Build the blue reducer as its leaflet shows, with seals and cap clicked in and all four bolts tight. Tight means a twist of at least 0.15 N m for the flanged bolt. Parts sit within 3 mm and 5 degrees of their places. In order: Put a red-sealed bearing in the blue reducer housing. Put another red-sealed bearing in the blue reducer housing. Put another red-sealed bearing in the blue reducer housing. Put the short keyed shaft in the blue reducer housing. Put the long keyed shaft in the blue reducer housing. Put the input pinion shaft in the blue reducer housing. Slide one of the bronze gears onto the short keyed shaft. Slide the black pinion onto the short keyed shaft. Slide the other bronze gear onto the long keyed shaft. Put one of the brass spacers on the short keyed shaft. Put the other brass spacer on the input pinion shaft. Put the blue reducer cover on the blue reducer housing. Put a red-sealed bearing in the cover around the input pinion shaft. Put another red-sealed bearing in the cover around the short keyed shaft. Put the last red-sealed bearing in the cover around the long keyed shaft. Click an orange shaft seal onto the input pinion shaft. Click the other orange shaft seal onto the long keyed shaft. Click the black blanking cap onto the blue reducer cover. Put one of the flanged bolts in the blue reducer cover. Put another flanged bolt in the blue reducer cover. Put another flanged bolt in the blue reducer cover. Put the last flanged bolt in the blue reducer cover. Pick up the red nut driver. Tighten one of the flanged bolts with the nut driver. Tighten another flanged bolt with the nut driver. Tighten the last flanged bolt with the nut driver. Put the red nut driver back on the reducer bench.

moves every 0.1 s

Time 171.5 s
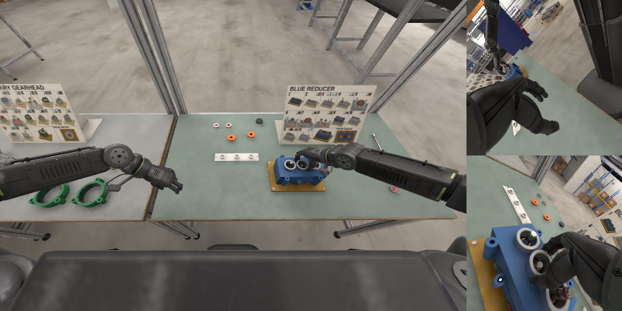C556 R576648337496600498449500586042t512510605i520566605m505564605r492536547l482535543e624569262 L443637304500600500401500515048t513491605i520431605m505431605r492466555l482467550e375561261 E500556

R499501499
R499500498
hold
Rt504534489i499481496m500480493
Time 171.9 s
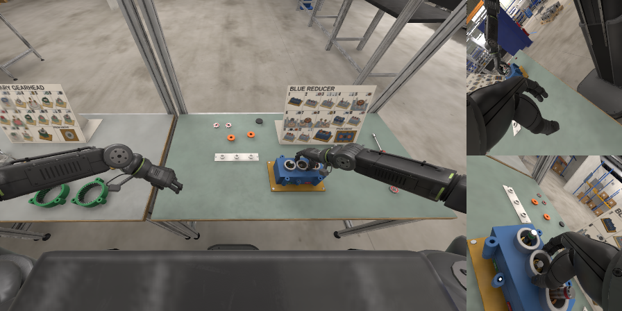C556 R576649337496600498449499586038t511513604i520564605m505564605r492536547l482535543e624569262 L443637305500600500401500515048t513491605i520431605m505431605r492466555l482467550e375561261 E500556

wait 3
R498501498t502519497i498490498m500489497
R498501498500501500500t500501500i500499500m499500500
R498501497500500500500t500501500i500501500m500501500e499498504
R499499497t500501500i500501500m500502500
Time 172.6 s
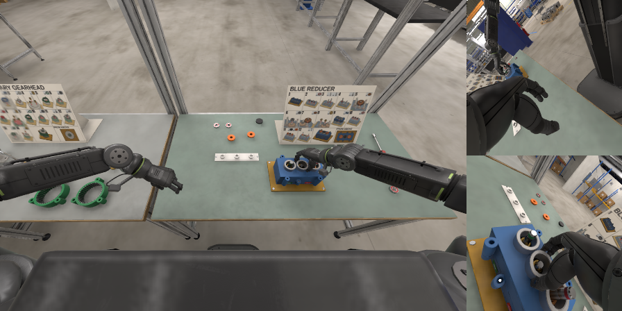C556 R576649337496600499450499587045t510508604i521567606m505566606r492536547l482535543e624569263 L443637305500600500401500515048t513491605i520431605m505431605r492466555l482467550e376561262 E500556

R499488498t501501500i500501500m501502500
R500474498t501499500i500502500m500503500
R502460497500499499500t502497500i500505500m500505500r500499501l500499501
R505454494t502499500i499504500m500503500r500498505l500498505
